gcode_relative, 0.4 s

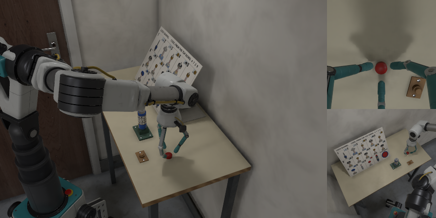R 202 -575 32, 0 0 -100, -56 83 0, 39, tips 0 -26 199, 23 13 199, -22 13 199. Base. Camera -524 -985 875, 68 40 -61, 51 -86 0

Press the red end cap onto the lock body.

G91 G1 X-0.1 Y-1.1 Z-9.9 A-0.2 B0.5 C0.0 S39.9
